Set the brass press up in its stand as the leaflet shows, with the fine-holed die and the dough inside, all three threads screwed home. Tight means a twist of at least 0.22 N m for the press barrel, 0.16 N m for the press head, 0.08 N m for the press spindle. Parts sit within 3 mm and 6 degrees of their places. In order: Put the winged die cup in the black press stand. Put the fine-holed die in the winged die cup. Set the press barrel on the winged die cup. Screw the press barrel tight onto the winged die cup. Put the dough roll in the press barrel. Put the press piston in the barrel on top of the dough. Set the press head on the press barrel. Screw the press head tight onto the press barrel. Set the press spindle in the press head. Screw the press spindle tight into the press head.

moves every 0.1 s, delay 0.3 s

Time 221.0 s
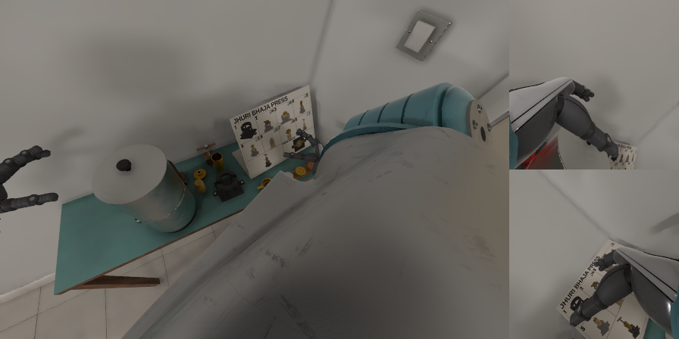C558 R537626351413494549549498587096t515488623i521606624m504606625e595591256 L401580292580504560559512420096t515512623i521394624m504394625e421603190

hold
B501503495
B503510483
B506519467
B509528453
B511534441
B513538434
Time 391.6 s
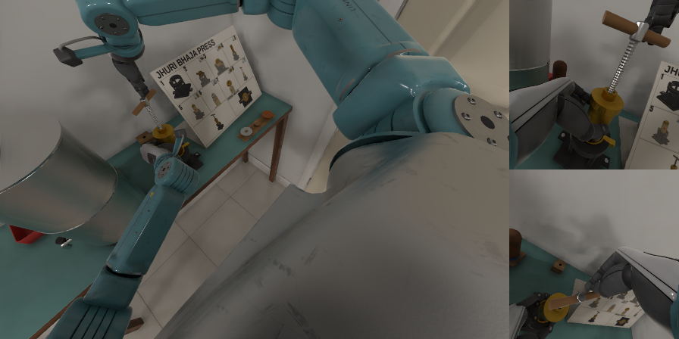C558 R433575349500600500441500581000t508548621i518541622m506544574e520525345 L436613340501553585600500499027t515481624i514424625m506455563e441596230

R501491499i498510503
R502483496500502500500t507487504i498517505
R504484491500507500500t506475504i497529505
R505492486500512500500t505468503i497536504
R506499484500514499500t506474501i498528500
R506504485500514499500
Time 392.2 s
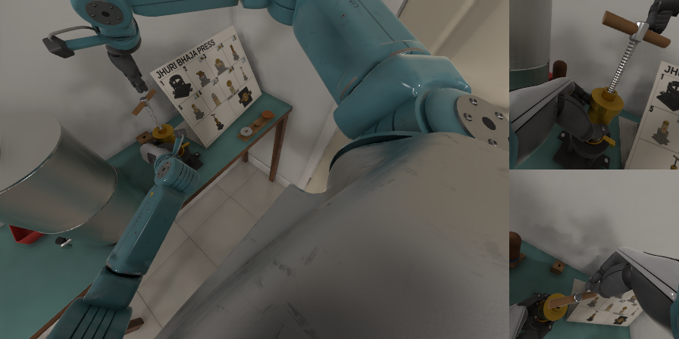C558 R433571348499600500443499582000t508545622i518545624m506544574e520524345 L436613340501553585600500499027t515481624i514424625m506455563e441596230

R504512490500509500500
R502518495500505500500
R501514499499512500500
R501507499499522500500e481498491
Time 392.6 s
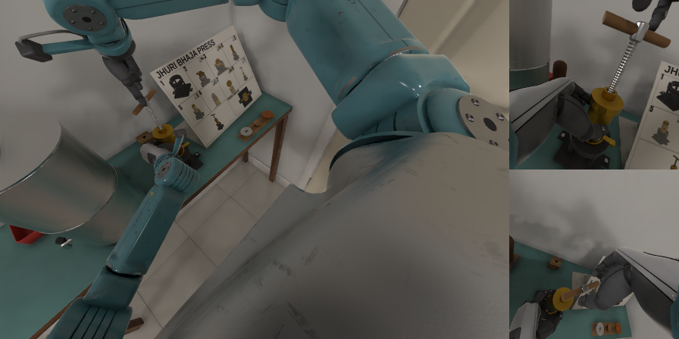C558 R436571342500600500459500591032t515514625i515579626m506544574e516522343 L436613340501553585600500499027t515481624i514424625m506455563e441596230

R500501499500528500500
R500499500501529499500
R500500501500529499500e475499485
R500500500500527500500i500500499e478493484
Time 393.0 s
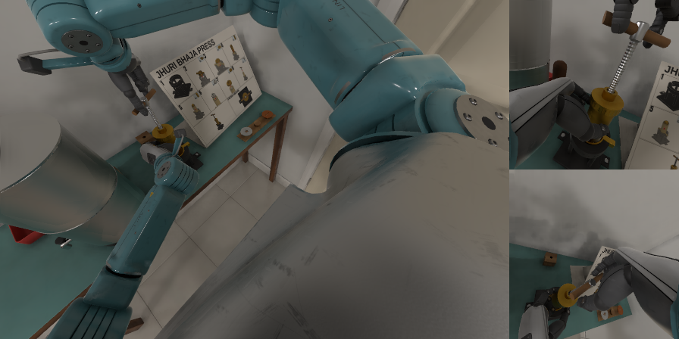C558 R436575341500600500480500598034t515513625i515580626m506544574e512523341 L436612340501553585600500499027t515481624i514424625m506455563e441596229

R500500500500520500500t500501499e486490487
R500500500500512500500
R500499501500508500500e495494494
R500499500500507500500t502501500i499501500
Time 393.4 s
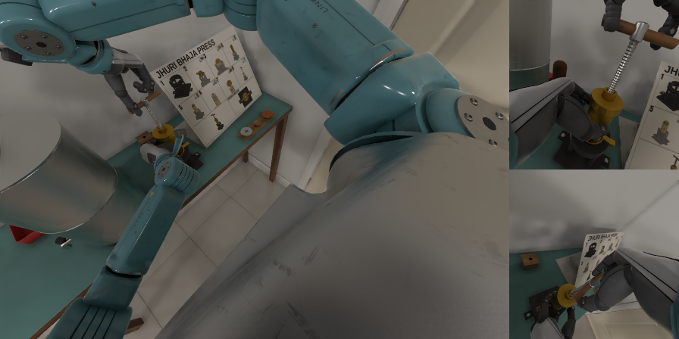C558 R436575341500600500520500598034t514513625i516580625m506544574e503522335 L436612340501553585600500499027t515481624i514424625m506455563e441596230

R501499500501507500500e493494494
R500500500501508500500
R500499500500508500500t503501500e494495493 Le501500500
R500499501500507500500i498500500
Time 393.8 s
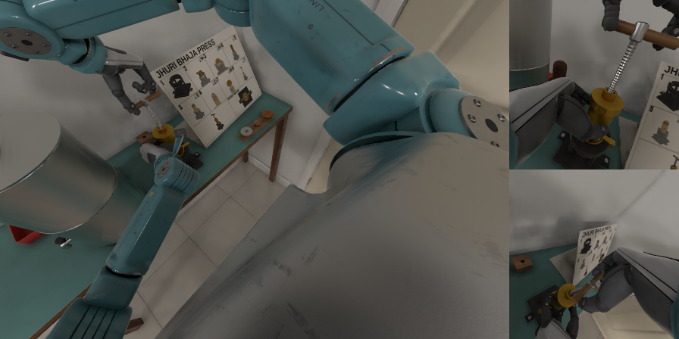C558 R436575341500600500532500595034t514513624i516580625m506544574e499519332 L436612340501553585600500499027t515481624i514424625m506455563e441596230

R500499500500507500500
R501500500500508500500
R501500500500508500500t504502501
R501499501500508500500t506502501e494500496
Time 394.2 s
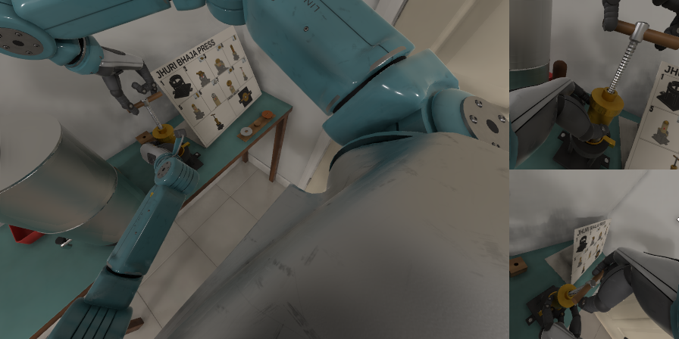C558 R436576341500600500541500591034t513513624i516581625m506544574e497518330 L436613340501553585600500499027t515481624i514424625m506455563e441596229

R500500501500506500500t508503501
R500500500500499500500t509503501i497500500 L500500500
Rt511503500
Rt511503500
